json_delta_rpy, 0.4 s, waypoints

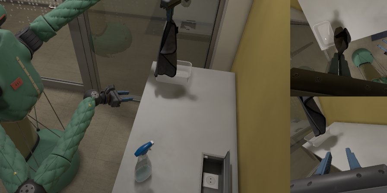R 727 69 219, 71 60 -38, 64 -76 0, 40. L 878 382 524, -1 0 -100, -52 -86 0, 5. Camera 1016 -820 1220, -15 66 -73, 98 22 0

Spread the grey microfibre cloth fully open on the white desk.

{"right": {"position": {"x": -0.7, "y": -1.5, "z": 0.7}}, "left": {"position": {"x": -1.8, "y": -2.6, "z": 1.7}, "rotation": {"roll": -0.3, "pitch": -0.1, "yaw": 0.0}, "grip": 0.05}}
